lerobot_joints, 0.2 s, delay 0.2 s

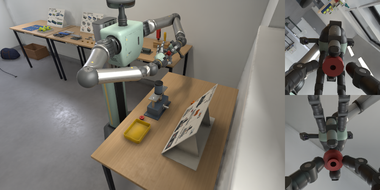R joints 96 67 -109 133 8 25 37, 407 -2 1148, 0 100 0, -70 0 71, 24, tips 0 -21 144, 23 83 144, 0 21 146, -23 79 145. L joints 105 69 -119 133 11 28 -52, 405 19 1148, 0 -100 0, 71 0 70, 39, tips 0 29 145, 23 -103 129, 0 -28 146, -23 -103 129. Torso joints 689. Base. Camera 820 -1002 1625, -42 68 -60, 86 51 -3
{"right_j1.pos": 95.9, "right_j2.pos": 67.1, "right_j3.pos": -108.6, "right_j4.pos": 132.9, "right_j5.pos": 7.8, "right_j6.pos": 25.3, "right_j7.pos": 37.1, "right_grip.pos": 19, "right_thumb_x.pos": 0.0, "right_thumb_y.pos": -20.7, "right_thumb_z.pos": 144.0, "right_index_x.pos": 23.0, "right_index_y.pos": 83.1, "right_index_z.pos": 143.6, "right_middle_x.pos": 0.0, "right_middle_y.pos": 21.2, "right_middle_z.pos": 145.9, "right_ring_x.pos": -23.0, "right_ring_y.pos": 78.6, "right_ring_z.pos": 144.8, "left_j1.pos": 104.7, "left_j2.pos": 69.1, "left_j3.pos": -118.8, "left_j4.pos": 133.4, "left_j5.pos": 11.1, "left_j6.pos": 27.7, "left_j7.pos": -52.2, "left_grip.pos": 31, "left_thumb_x.pos": 0.0, "left_thumb_y.pos": 29.0, "left_thumb_z.pos": 144.6, "left_index_x.pos": 23.0, "left_index_y.pos": -103.0, "left_index_z.pos": 128.6, "left_middle_x.pos": 0.0, "left_middle_y.pos": -27.7, "left_middle_z.pos": 146.2, "left_ring_x.pos": -23.0, "left_ring_y.pos": -103.0, "left_ring_z.pos": 128.6, "t1.pos": 689.3, "forward.pos": 0.0, "left.pos": 0.0, "turn_left.pos": 0.0}

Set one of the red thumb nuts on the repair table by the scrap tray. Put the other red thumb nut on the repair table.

{"right_j1.pos": 95.9, "right_j2.pos": 67.1, "right_j3.pos": -108.6, "right_j4.pos": 132.9, "right_j5.pos": 7.8, "right_j6.pos": 25.3, "right_j7.pos": 37.1, "right_grip.pos": 8, "right_thumb_x.pos": 0.0, "right_thumb_y.pos": 2.5, "right_thumb_z.pos": 133.5, "right_index_x.pos": 23.0, "right_index_y.pos": 87.9, "right_index_z.pos": 139.8, "right_middle_x.pos": 0.0, "right_middle_y.pos": -15.8, "right_middle_z.pos": 126.3, "right_ring_x.pos": -23.0, "right_ring_y.pos": 78.9, "right_ring_z.pos": 144.8, "left_j1.pos": 104.5, "left_j2.pos": 68.7, "left_j3.pos": -118.6, "left_j4.pos": 133.6, "left_j5.pos": 11.2, "left_j6.pos": 27.0, "left_j7.pos": -52.2, "left_grip.pos": 30, "left_thumb_x.pos": 0.0, "left_thumb_y.pos": 28.0, "left_thumb_z.pos": 144.5, "left_index_x.pos": 23.0, "left_index_y.pos": -102.6, "left_index_z.pos": 128.1, "left_middle_x.pos": 0.0, "left_middle_y.pos": -27.3, "left_middle_z.pos": 146.4, "left_ring_x.pos": -23.0, "left_ring_y.pos": -102.6, "left_ring_z.pos": 128.1, "t1.pos": 689.2, "forward.pos": 0.0, "left.pos": 0.0, "turn_left.pos": 0.0}
